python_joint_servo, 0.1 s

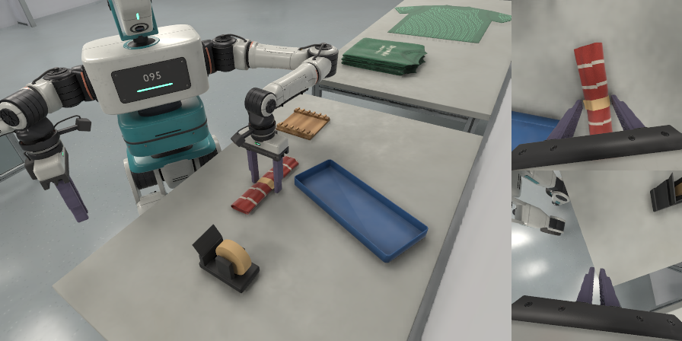R joints 92 54 -72 111 -86 105 141, 437 -244 128, 9 1 -100, 99 11 9, 12. L joints 87 54 -87 117 -91 91 5, 403 223 12, 0 0 -100, -85 -53 0, 70. Torso joints 301. Base. Camera 1096 -23 659, -74 23 -63, 36 93 -8
right.servo_j([1.609, 0.935, -1.252, 1.930, -1.493, 1.832, 2.467])
right.gripper.move(0.012)
left.servo_j([1.516, 0.946, -1.520, 2.043, -1.597, 1.589, 0.082])
left.gripper.move(0.070)
torso.move(0.301)
base.move(0.000, 0.000, 0.000)

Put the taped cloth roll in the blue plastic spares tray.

left.gripper.move(0.064)
